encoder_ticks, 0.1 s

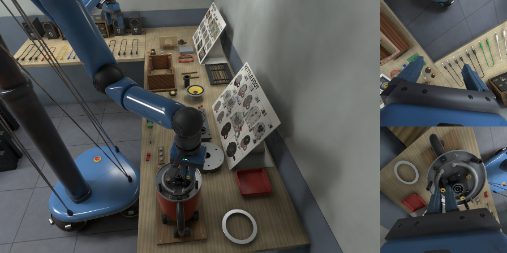R joints 85 27 72 0 -99 -117, 127 -731 217, 0 0 -100, -53 85 0, 13. L joints 12 18 97 0 -114 -3, 520 309 270, 0 0 -100, -16 99 0, 94. Torso joints 827. Base. Camera -160 -1034 841, 49 51 -70, 72 -70 0
3012,2356,2873,2048,918,717,13,2184,2250,3147,2048,747,2016,94,827,0,0,2048

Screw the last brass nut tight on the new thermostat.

3013,2356,2873,2048,918,717,0,2185,2250,3148,2048,746,2016,94,827,0,0,2048
